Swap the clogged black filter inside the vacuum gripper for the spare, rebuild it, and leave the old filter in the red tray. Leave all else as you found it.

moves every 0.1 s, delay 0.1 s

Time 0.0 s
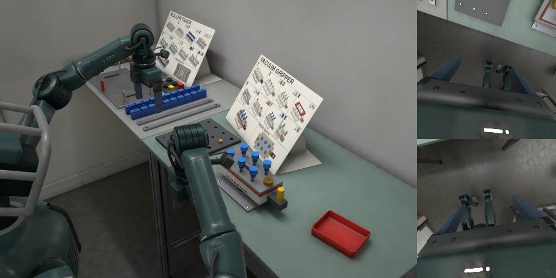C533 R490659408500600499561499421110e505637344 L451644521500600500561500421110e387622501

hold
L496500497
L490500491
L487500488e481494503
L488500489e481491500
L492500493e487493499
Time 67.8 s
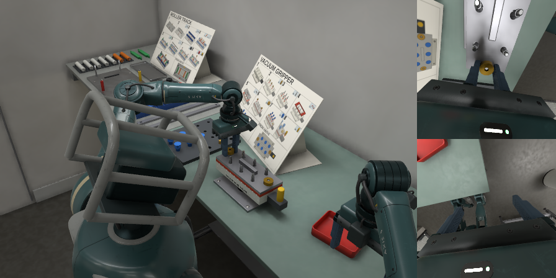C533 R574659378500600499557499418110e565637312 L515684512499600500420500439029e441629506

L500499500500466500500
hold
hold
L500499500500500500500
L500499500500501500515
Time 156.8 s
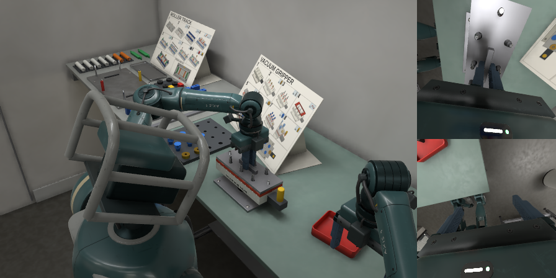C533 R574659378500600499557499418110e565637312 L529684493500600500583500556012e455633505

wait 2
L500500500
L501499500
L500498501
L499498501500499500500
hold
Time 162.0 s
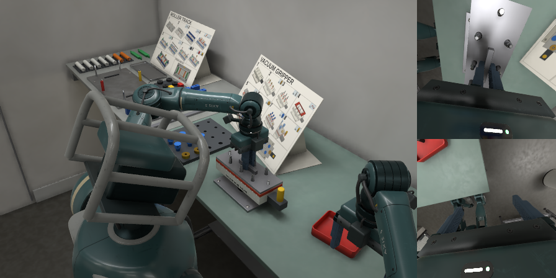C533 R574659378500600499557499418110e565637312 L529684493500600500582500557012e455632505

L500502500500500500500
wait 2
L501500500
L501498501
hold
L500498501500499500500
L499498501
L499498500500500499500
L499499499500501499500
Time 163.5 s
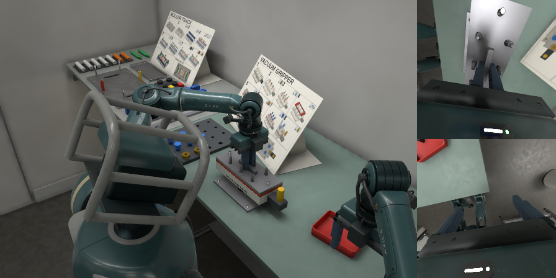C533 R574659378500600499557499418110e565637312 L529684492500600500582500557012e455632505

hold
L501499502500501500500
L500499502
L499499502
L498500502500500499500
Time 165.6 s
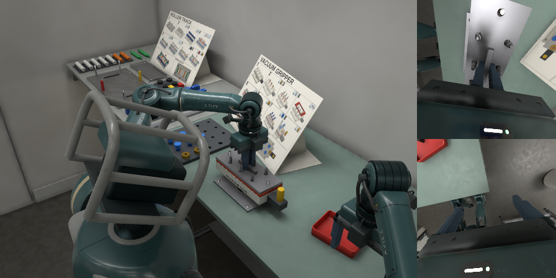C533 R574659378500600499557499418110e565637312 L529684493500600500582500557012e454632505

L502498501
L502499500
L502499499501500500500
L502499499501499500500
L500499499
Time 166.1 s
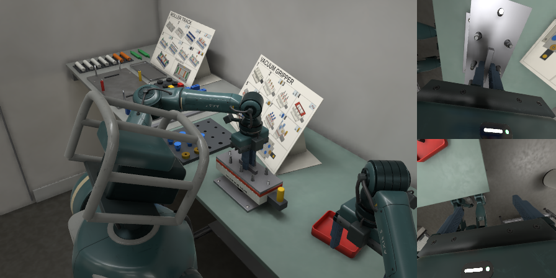C533 R574659378500600499557499418110e565637312 L529684493500600500583500556012e455632505

L499499499
L499499499500500500500
L498499500500502500500
L498499501
L499499502500500500500
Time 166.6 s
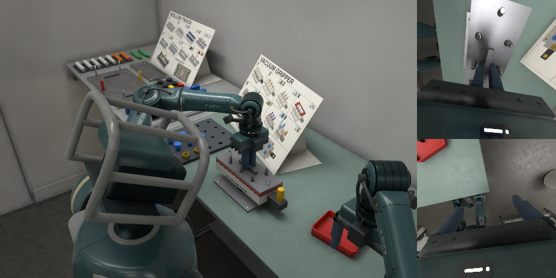C533 R574659378500600499557499418110e565637312 L529684492500600500583500556012e455632505

L500499502500499500500
L501500502
L501500501
L500500500
L500501499
hold
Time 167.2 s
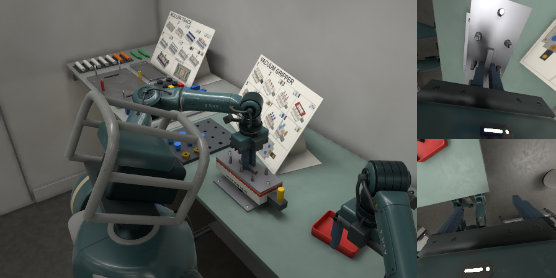C533 R574659378500600499557499418110e565637312 L529684493500600500582500557012e455633505

hold
hold
L500502500
hold
hold
L500503500500500500515
L500503500500500500505
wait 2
L500495500
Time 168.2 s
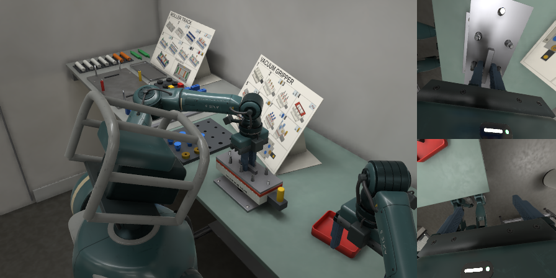C533 R574659378500600499557499418110e565637312 L529685493500600500582500557016e455633505

L500485500
L499474500
L497465502500497500500e498484493
L491471507500487500500
L480487515500473500500
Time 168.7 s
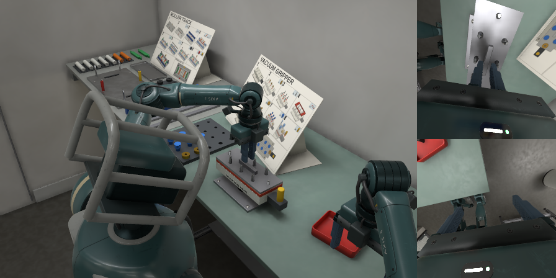C533 R574659378500600499557499418110e565637312 L528675493500600500581500558017e454629503

L472499522500462500500
L470505523500455500500
L471508522500453500500e469503506
L471508522500452500500e470503504
L470508523500452500500e470505504
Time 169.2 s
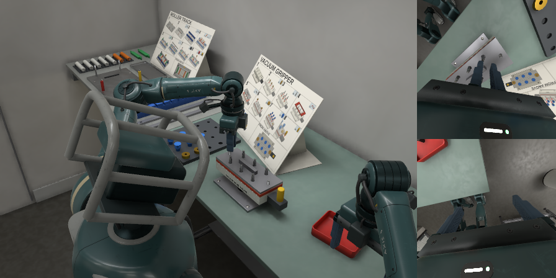C533 R574659378500600499557500418110e565637312 L514673504500600500523500597017e440629506

L470508523500452500500e471507503
L471508522499452500500e472508502
L471508522499453500500
L471508523500453501500
L470509523500452501500
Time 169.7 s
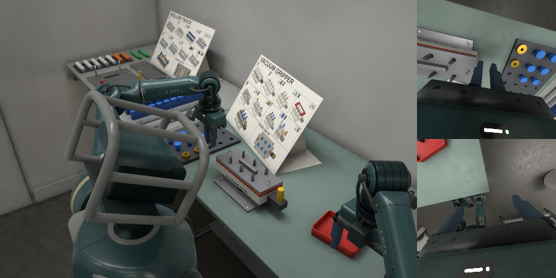C533 R574659378500600499557500418110e565637312 L498678516501600500438501578017e424633508

L471511522500452500500
L472514521500452500500
L475518519500454500500
L478523517500456500500
L484525512500466501500
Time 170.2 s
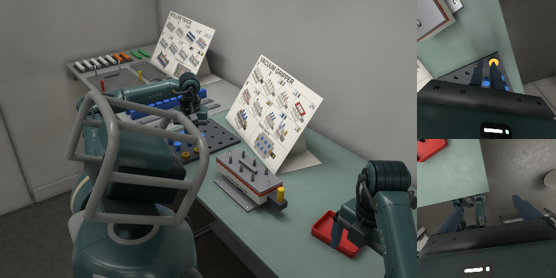C533 R574659378500600499557500418110e565637312 L482685528501600500400501499017e411642508

L491523507500481501500e493515501
L496517503500492500500e495513501
L499511501
L500506500
hold
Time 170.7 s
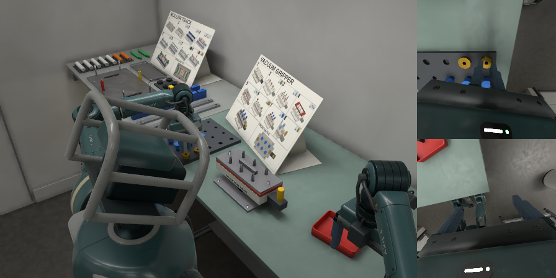C533 R574659378500600499557499418110e565637312 L478695531500600500407500464017e406649508

hold
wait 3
L500501501500500500524
L500502501
L500504501
L500506501
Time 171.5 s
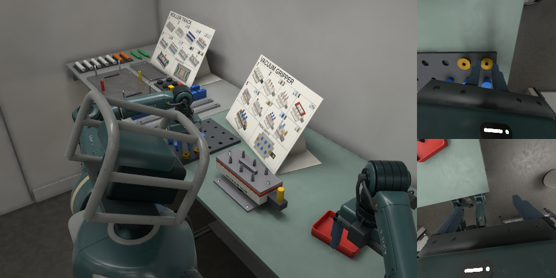C533 R574659378500600499557499418110e565637312 L478696532500600500406500465029e406649508

L500509500
L500510500
L500509500
L500507500
hold
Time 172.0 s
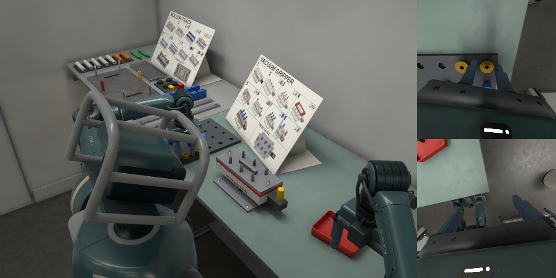C533 R574659378500600499557499418110e565637312 L477701532500600500406500465041e406651509

L500501500
hold
hold
L500500500500500500479
hold
hold
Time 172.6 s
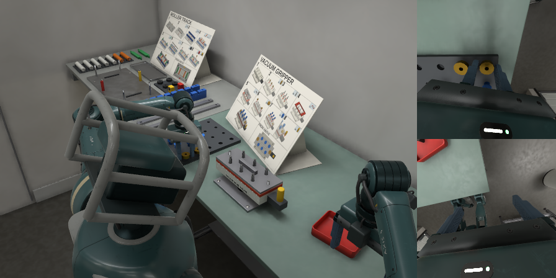C533 R574659378500600499557499418110e565637312 L477702532500600500406500465032e406651509

hold
hold
hold
L500494500500500500490
L501484500
L504471498500498500500
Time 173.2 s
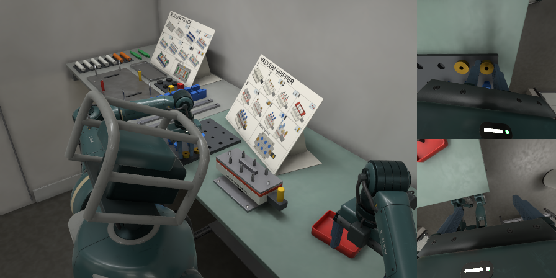C533 R574659378500600499557499418110e565637312 L478700532500600500406500465027e406651508

L508460495500496500500
L516455491500491500500
L525458487500485500500
L533466483500482501500
L539474479500481500500
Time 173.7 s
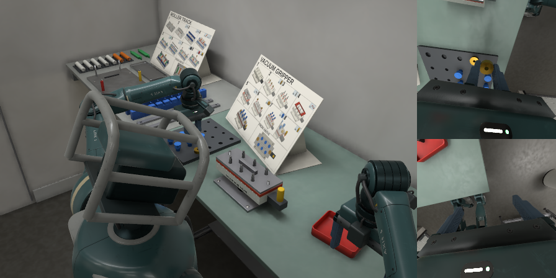C533 R574659378500600499557499418110e565637312 L486679527500600500414500449027e414642509

L544482477500480500500
L544490477500480500500e538477494
L541497478500481499500
L536504481500482499500
L527511486499486499500
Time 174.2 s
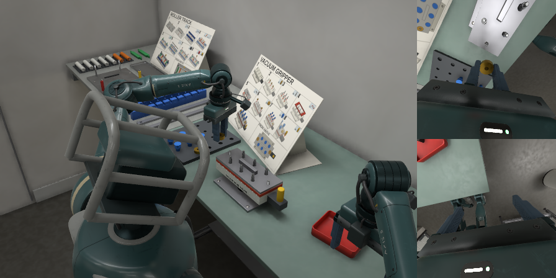C533 R574659378500600499557499418110e565637312 L509672515500600501438500421027e434629507

L515516492499492500500
L506516497500496500500
L502511499
L500506500
hold
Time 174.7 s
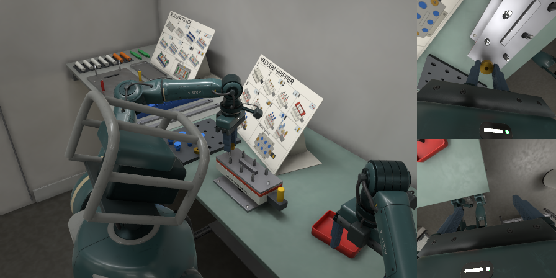C533 R574659378500600499557499418110e565637312 L515679512500600500448500415027e441630507

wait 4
L500500500
L500501501
L499503501
L499505500
L500505500
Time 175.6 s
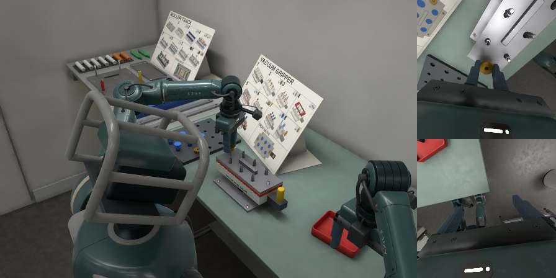C533 R574659378500600499557499418110e565637312 L515681512500600500448500415027e440630507

L500504500
L500503500
L500501500
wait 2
L500501500
L500503500
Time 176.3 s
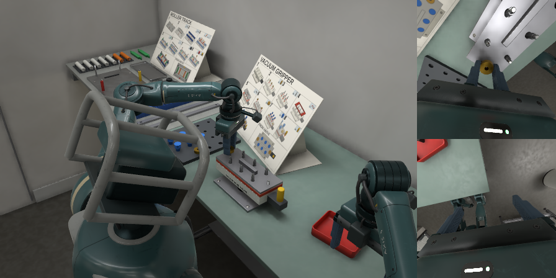C533 R574659378500600499557499418110e565637312 L515682512500600500448500415027e440631507

L500504500
L500503500500501500500
L500501500500506500500
L500501500500514500500
L500501500500532500500
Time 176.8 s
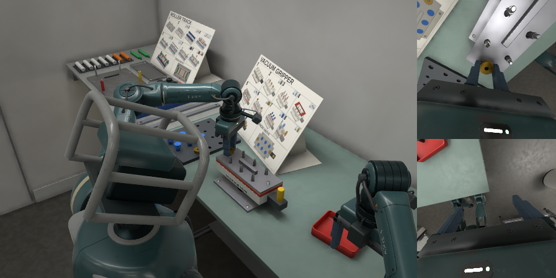C533 R574659378500600499557499418110e565637312 L515683512500600500445500417027e440632508

L500501500500549500500e500504502
L500501500500557500500
L500501500500558500500
L500501500500558500500
L500501500500559500500e500503501
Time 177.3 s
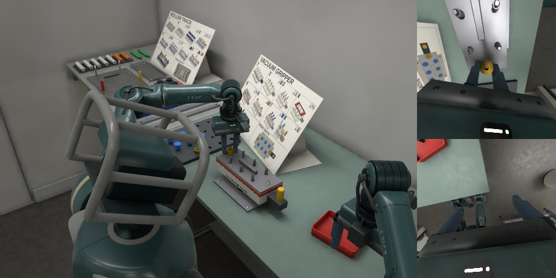C533 R574659378500600499557499418110e565637312 L515683512500600500401500489027e440634509

L500501500501559500500
L500501500501559500500
L499501500500558500500
L499501500501558500500
L499501500501559500500e500503501
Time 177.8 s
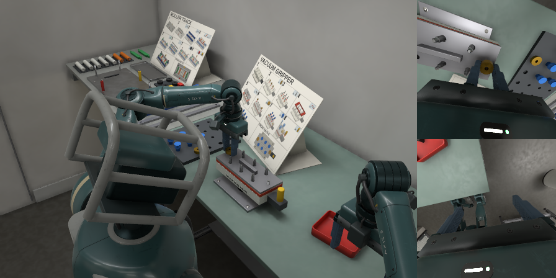C533 R574659378500600499557500418110e565637312 L516683512500600500446500584027e441637510

L499501500500559500500
L499501500501559500500
L499501500501558500500
L499501501501559500500e500503501
L499501501501559500500
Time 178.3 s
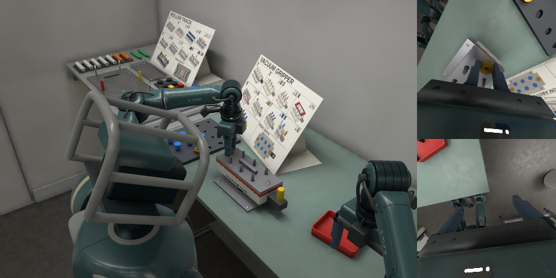C533 R574659378500600499557499418110e565637312 L516684512500600500553500585027e441640511

L499501501501558500500
L499501501501559500500
L499501501501559500500e499503501
L499501501501558499500
L499501501501558499500
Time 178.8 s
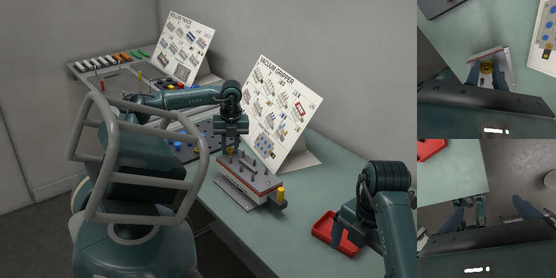C533 R574659378500600499557500418110e565637312 L515684512500600499599500490027e442642511

L499501501501559500500
L500501501501559500500e500503501
L500501501501555500500
L500501501500534500500
L500501501500512500500
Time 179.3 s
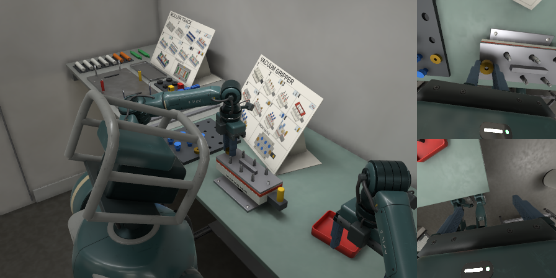C533 R574659378500600499557500418110e565637312 L515684512500600500537500407027e442644512

hold
hold
L500501501501494500515
L501501501500485500511
L501500500500469499500e499496499
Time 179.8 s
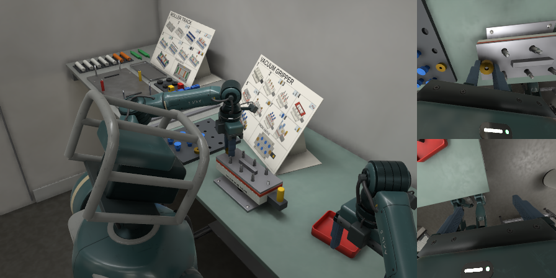C533 R574659378500600499557500418110e565637311 L515684512500600500530500405032e442645512

L501500499500454499500
L500499499500447500500
L500500500499445500500e499495499
L500500500500445500500
L500500500500445500500
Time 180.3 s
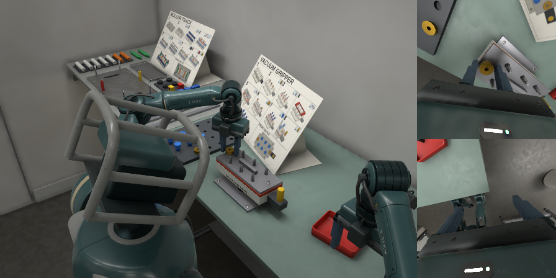C533 R574659378500600499557499418110e565637312 L515684512500600500590500457038e442643511

L500500500500445500500
L500500500499446500500e498494498
L500500500499446499500
L500499500500446499500
L500500500500445500500
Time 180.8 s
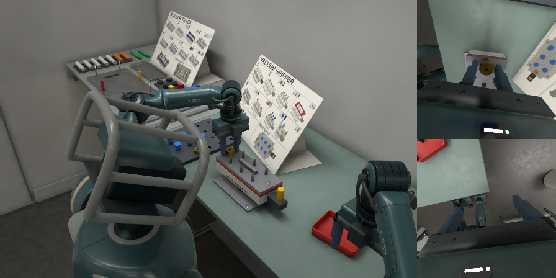C533 R574659378500600499557499418110e565637312 L515684512500600500583500556038e441641511

L500500500500445500500
L500500500500446500500e499494498
L500500500499446500500
L500500500499445500500
L500500500500445500500
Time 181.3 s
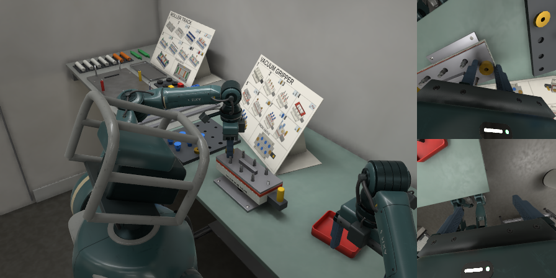C533 R574659378500600499557499418110e565637312 L515684512500600500494500600038e441638510

L500500500500445500500
L500500500500446500500e499493498
L500500500500446500500
L500500500500445500500
L500501500499445500500
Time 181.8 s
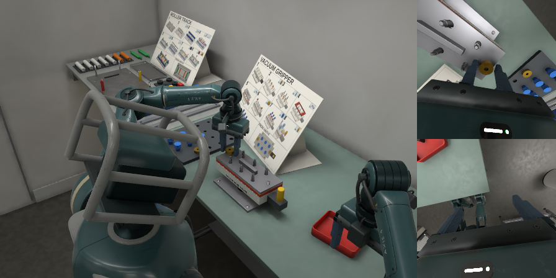C533 R574659378500600499557499418110e565637312 L515684512500600500411500546038e441636509

L500500500500445500500e499493497
L500499500500445500500
L500499500500445500500
L500500500500446500500
L500501500500449500500e499493497
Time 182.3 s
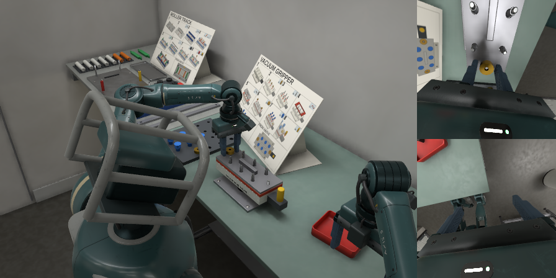C533 R574659378500600499557499418110e565637312 L515684512500600500416500446038e440633508

L500500500500468500500
hold
hold
hold
hold
L500500500500505499486
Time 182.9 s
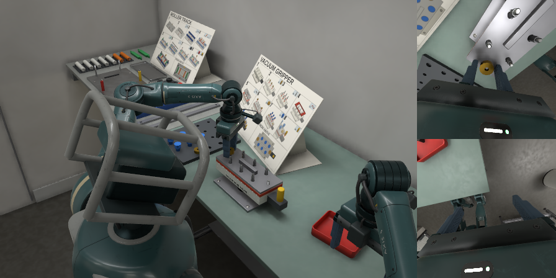C533 R574659378500600499557499418110e565637312 L515684512500600500451500413038e441631507

L500499500500514500500
L500499500500533500500
L500500500500550500500
L500500500500556500500e500505502
L500500500500559500495
